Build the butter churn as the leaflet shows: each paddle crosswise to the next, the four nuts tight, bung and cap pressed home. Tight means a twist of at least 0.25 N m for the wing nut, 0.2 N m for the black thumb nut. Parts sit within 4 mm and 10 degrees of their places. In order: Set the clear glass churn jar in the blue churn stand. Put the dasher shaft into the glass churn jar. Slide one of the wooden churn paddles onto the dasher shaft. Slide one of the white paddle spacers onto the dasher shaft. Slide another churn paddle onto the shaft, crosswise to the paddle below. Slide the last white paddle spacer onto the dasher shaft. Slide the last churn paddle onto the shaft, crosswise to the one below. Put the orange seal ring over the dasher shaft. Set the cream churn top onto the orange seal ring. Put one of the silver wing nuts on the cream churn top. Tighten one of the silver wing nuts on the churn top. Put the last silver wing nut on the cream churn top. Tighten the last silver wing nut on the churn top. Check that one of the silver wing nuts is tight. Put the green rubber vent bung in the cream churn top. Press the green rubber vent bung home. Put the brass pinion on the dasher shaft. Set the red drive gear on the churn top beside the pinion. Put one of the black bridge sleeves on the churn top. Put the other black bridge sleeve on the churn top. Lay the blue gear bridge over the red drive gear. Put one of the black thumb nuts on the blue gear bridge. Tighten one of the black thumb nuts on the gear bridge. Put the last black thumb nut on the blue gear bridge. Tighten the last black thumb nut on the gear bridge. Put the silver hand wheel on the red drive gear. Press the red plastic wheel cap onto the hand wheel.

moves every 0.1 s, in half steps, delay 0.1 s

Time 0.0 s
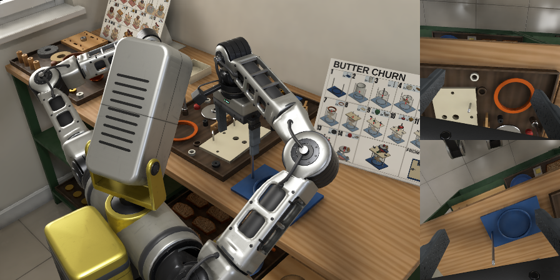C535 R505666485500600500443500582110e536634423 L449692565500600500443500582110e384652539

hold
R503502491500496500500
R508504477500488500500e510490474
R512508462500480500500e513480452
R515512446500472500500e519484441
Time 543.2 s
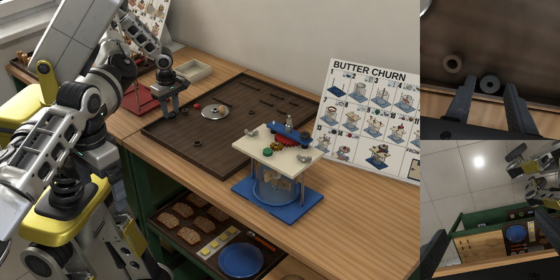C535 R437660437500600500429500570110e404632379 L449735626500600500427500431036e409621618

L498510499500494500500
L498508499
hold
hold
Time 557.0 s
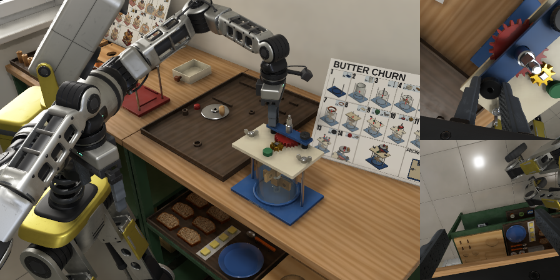C535 R437660437500600500429500570110e404633380 L531690538499600500473500404026e485631593

hold
L500500500500490500500
L500500500501478498500e496484494
L500500500501452498500
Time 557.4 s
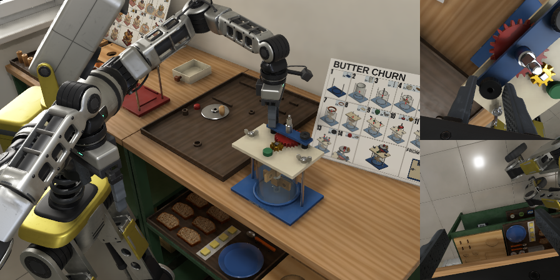C535 R437660437500600500429500570110e404633380 L531690538500600500478500402034e484630593

L501500498500422500500
L500500500500406500500
L500500500500402500500
L499500497500402500500
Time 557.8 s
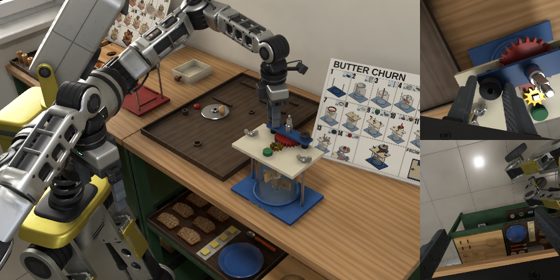C535 R437660437500600500429500570110e404634380 L531690538500600500537500407034e483627592

L500500500500402500500
L500500500500402500500
L500500500500402500500
L500500500500402500500
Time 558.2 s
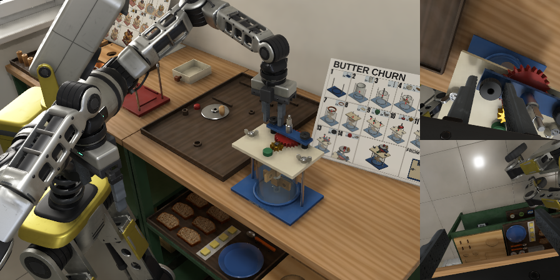C535 R437660437500600500429500570110e404634380 L531690538500600500591500458034e483624590

L501500498500400500500
L500500500502400501500e499492496
L502500501502402501500
L502500501500402500500
